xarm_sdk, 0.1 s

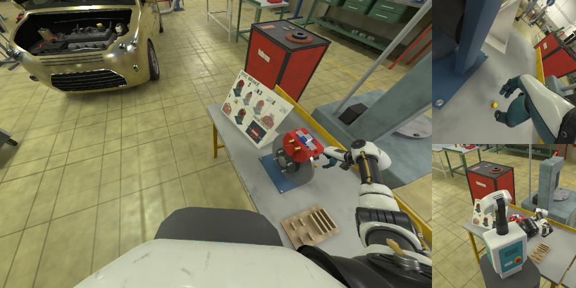R 467 -537 793, 0 0 -100, 92 40 0, 37, tips 15 21 124, 24 73 126, 6 73 125, -10 40 66, -22 39 59. Base. Camera 72 -2 1478, 58 3 -82, 5 -100 0
arm.set_servo_cartesian([467.1, -536.6, 793.3, -179.8, -0.2, 113.4])
arm.set_gripper_position(329)
arm.move_thumb(15.1, 20.6, 124.2)
arm.move_index(24.0, 73.0, 125.6)
arm.move_middle(6.4, 72.7, 125.1)
arm.move_ring(-10.0, 39.9, 66.0)
arm.move_little(-21.5, 39.5, 59.5)
base.move(0.0, 0.0, 0.0)

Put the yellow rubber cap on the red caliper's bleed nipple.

arm.set_servo_cartesian([467.0, -536.0, 777.3, -180.1, 0.3, 113.4])
arm.set_gripper_position(244)
arm.move_thumb(15.1, 25.6, 123.7)
arm.move_index(23.5, 69.6, 125.1)
arm.move_middle(6.4, 70.2, 124.6)
arm.move_ring(-10.1, 39.9, 66.0)
arm.move_little(-21.3, 39.5, 59.5)
